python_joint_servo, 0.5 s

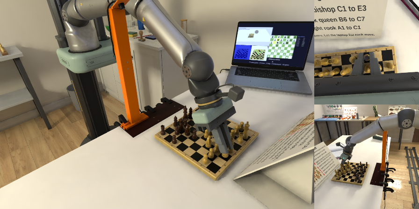R joints -7 76 -15 46 21 32 -8, 849 15 791, 47 -1 -88, 0 -100 1, 11. Torso joints 530. Camera 1032 -346 1169, -67 52 -53, 65 76 -7
arm.servo_j([-0.124, 1.322, -0.265, 0.803, 0.371, 0.557, -0.146])
arm.gripper.move(0.011)
torso.move(0.530)

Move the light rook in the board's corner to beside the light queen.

arm.servo_j([-0.122, 1.330, -0.263, 0.799, 0.371, 0.553, -0.146])
arm.gripper.move(0.026)
